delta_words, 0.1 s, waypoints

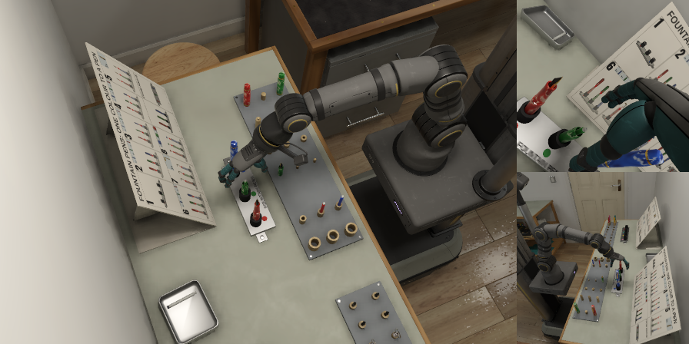R 8 1164 544, 0 100 0, -92 0 -39, 80, tips 13 -7 104, 18 85 105, 4 87 105. Base. Camera 2148, 3 90 43, 100 -3 0

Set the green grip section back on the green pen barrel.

R right 40 away 30 close 39t500522500i500480500m500479500 B500501500
